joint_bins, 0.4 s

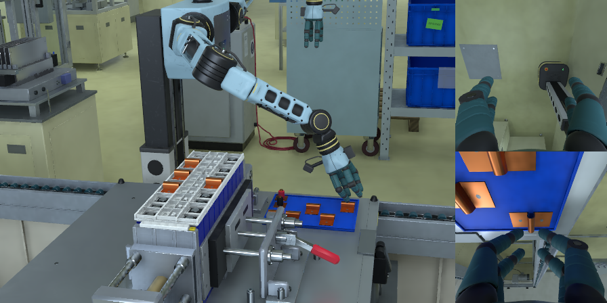R joints 77 62 -108 84 -113 35 127, 572 -386 51, 47 0 -88, 1 100 0, 21, tips 18 -19 131, 19 19 131, -19 18 131, -19 -18 131. L joints -5 107 19 121 112 -92 125, 370 342 337, 0 0 -100, 0 -100 0, 112, tips 19 66 131, 19 -66 131, -19 -66 131, -19 66 131. Torso joints 820. Base. Camera 666 -2009 734, -25 91 -33, 97 25 -3

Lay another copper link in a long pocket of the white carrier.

128 129 128 128 128 128 128 49 128 128 128 128 128 128 128 128 128 128 128 128 128 128 128 128 128 128 128 255 128 128 128 128 128 128 128 128 128 128 128 128 128 128 128 128
